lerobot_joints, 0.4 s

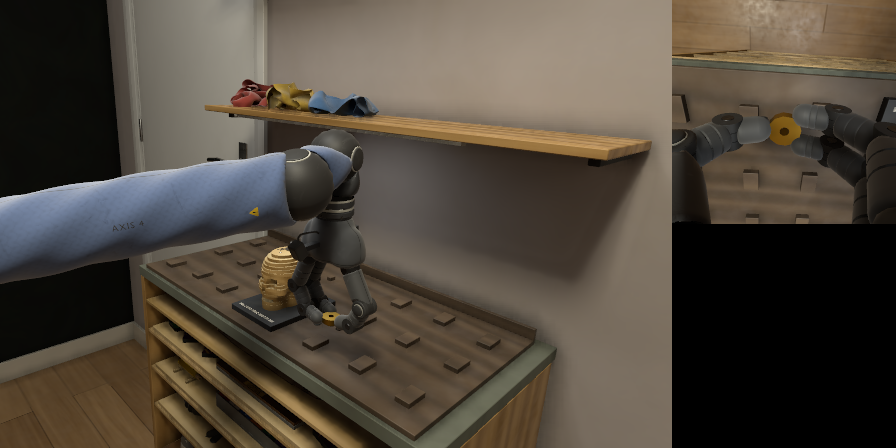R joints 28 9 37 76 -38 -105 -75, 785 -614 80, 2 0 -100, 26 97 0, 18, tips 0 -23 159, 15 17 160, -15 17 160. Torso joints 947. Base. Camera 192 -950 441, 84 47 -28, 50 -86 4
{"j1.pos": 28.1, "j2.pos": 9.1, "j3.pos": 37.4, "j4.pos": 75.8, "j5.pos": -38.4, "j6.pos": -105.3, "j7.pos": -75.2, "grip.pos": 12, "thumb_x.pos": 0.0, "thumb_y.pos": -23.0, "thumb_z.pos": 158.9, "index_x.pos": 15.2, "index_y.pos": 16.8, "index_z.pos": 160.2, "middle_x.pos": -15.2, "middle_y.pos": 17.3, "middle_z.pos": 160.0, "t1.pos": 946.5, "forward.pos": 0.0, "left.pos": 0.0, "turn_left.pos": 0.0}

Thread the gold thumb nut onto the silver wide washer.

{"j1.pos": 32.9, "j2.pos": 6.9, "j3.pos": 34.0, "j4.pos": 77.1, "j5.pos": -36.6, "j6.pos": -110.9, "j7.pos": -73.2, "grip.pos": 2, "thumb_x.pos": 0.0, "thumb_y.pos": -18.8, "thumb_z.pos": 156.3, "index_x.pos": 15.2, "index_y.pos": 13.6, "index_z.pos": 158.9, "middle_x.pos": -15.2, "middle_y.pos": 12.7, "middle_z.pos": 157.6, "t1.pos": 946.5, "forward.pos": -0.3, "left.pos": 0.1, "turn_left.pos": 0.0}
